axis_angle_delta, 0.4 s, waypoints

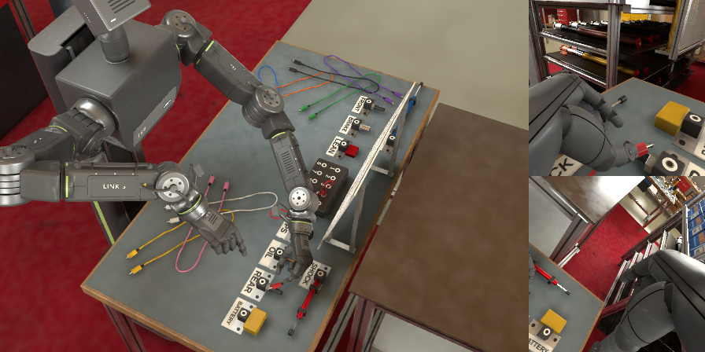R 497 -276 327, 0 0 -100, 100 0 0, 61, tips 13 -11 103, 13 89 104, 5 37 63, -9 34 56, -18 32 50. L 576 -155 58, -28 -68 -68, -84 51 -16, 12, tips 13 -22 104, 12 -56 105, 5 -37 62, -8 -34 55, -18 -33 50. Base. Camera 908 -805 1381, -31 54 -78, 88 46 -3

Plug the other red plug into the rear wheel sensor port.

right position: 0.0 0.0 0.0; gripper: 6.1; thumb: 0.0 0.0 0.0; index: 0.1 0.0 0.0; middle: 0.0 -0.1 0.0; ring: 0.0 0.0 0.0; little: 0.0 0.0 0.0
left position: -0.7 -1.0 -3.5; rotation: -0.89 0.46 -0.06 1.0; gripper: 1.2; thumb: 0.0 -0.1 0.0; index: 0.0 0.0 0.0; middle: 0.0 0.0 0.0; little: 0.0 0.0 0.0
base: 0.0 0.0 0.0
